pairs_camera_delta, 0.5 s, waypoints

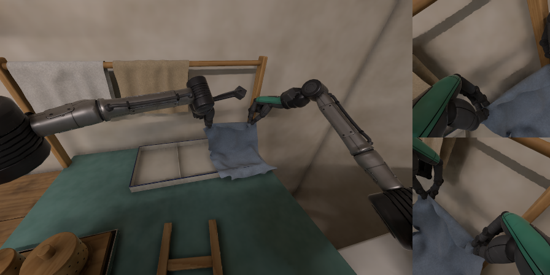R 184 -69 594, -34 70 62, -54 -69 48, 0, tips 15 40 125, 24 49 125, 6 52 125, -10 43 56, -22 42 51. L 10 -50 557, 11 66 74, 12 73 -67, 0, tips 16 -41 123, 24 -53 125, 6 -53 124, -10 -43 56, -22 -42 51. Base. Head -6 26. Camera 423, 1 -84 -55

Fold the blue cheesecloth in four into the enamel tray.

R: position x=+15 y=+32 z=-19 rotation rx=-13.2 ry=-4.1 rz=-10.2 thumb thumb_x=+2 thumb_y=+18 thumb_z=-7 index index_x=-3 index_y=-6 index_z=-3 middle middle_x=-1 middle_y=-8 middle_z=-4 ring ring_x=+0 ring_y=+0 ring_z=+0 little little_x=+1 little_y=+0 little_z=+0 | L: position x=+17 y=+34 z=-16 rotation rx=-11.7 ry=+1.8 rz=-2.2 thumb thumb_x=+0 thumb_y=-11 thumb_z=-4 index index_x=-2 index_y=+8 index_z=-3 middle middle_x=+0 middle_y=+4 middle_z=-2 ring ring_x=+0 ring_y=+0 ring_z=+0 little little_x=+0 little_y=+0 little_z=+0 | base forward=+0 left=+0 turn_left=+0.0
